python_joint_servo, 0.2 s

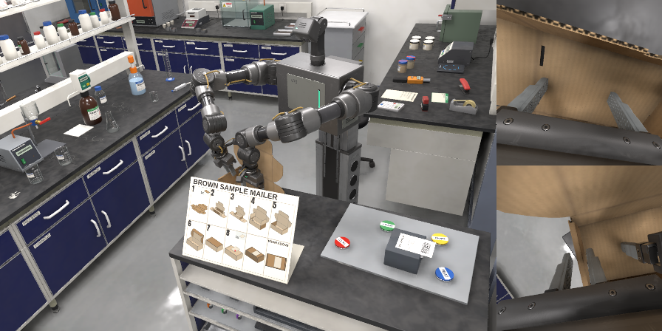R joints 100 15 -121 92 -66 28 -15, 476 -157 960, -32 0 -95, 1 100 0, 24. L joints 93 -5 -116 86 -64 4 3, 481 -11 905, 0 0 -100, 3 -100 0, 99. Torso joints 801. Base. Camera 1415 1117 1995, -53 -65 -54, -73 68 -9
right.servo_j([1.752, 0.266, -2.111, 1.601, -1.160, 0.482, -0.262])
right.gripper.move(0.024)
left.servo_j([1.618, -0.090, -2.028, 1.505, -1.113, 0.077, 0.058])
left.gripper.move(0.099)
torso.move(0.801)
base.move(0.000, 0.000, 0.000)

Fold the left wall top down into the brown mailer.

right.servo_j([1.785, 0.303, -2.082, 1.707, -1.143, 0.359, -0.187])
left.servo_j([1.604, -0.093, -2.038, 1.491, -1.104, 0.075, 0.045])
